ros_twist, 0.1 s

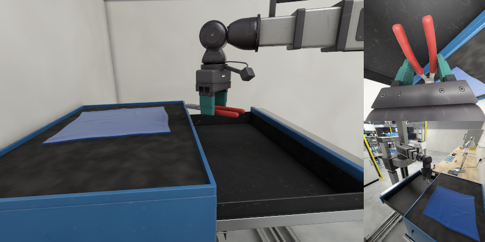R 533 -170 1022, 1 0 -100, 68 73 1, 52. Base. Camera 651 382 1156, -5 -96 -29, -100 6 -4

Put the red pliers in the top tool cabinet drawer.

twist: {linear: {x: -0.214, y: -0.123, z: 0.000}, angular: {x: 0.00, y: 0.00, z: 0.00}}
gripper: {position: 0.042}
cmd_vel: {linear: {x: 0.000, y: 0.000}, angular: {z: 0.00}}
